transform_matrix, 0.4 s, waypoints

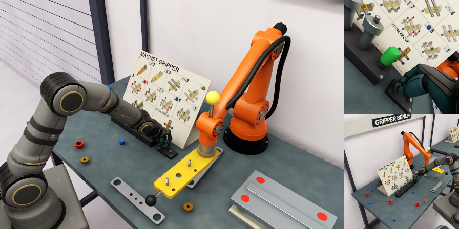R 540 110 26, 0 0 -100, 96 27 0, 0, tips 14 36 104, 17 42 104, 3 49 106. Base. Camera 146 -597 782, 42 68 -60, 86 -52 1
matrix: -0.274 0.962 0.003 0.540 0.962 0.274 -0.001 0.110 -0.002 0.003 -1.000 0.026; gripper: 0.000; thumb: 0.014 0.036 0.104; index: 0.017 0.042 0.104; middle: 0.003 0.049 0.106
base: 0.000 0.000 0.000

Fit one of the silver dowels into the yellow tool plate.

matrix: -0.273 0.962 0.003 0.540 0.962 0.273 -0.001 0.109 -0.002 0.003 -1.000 0.026; thumb: 0.014 0.035 0.104; index: 0.017 0.043 0.104; middle: 0.002 0.051 0.106
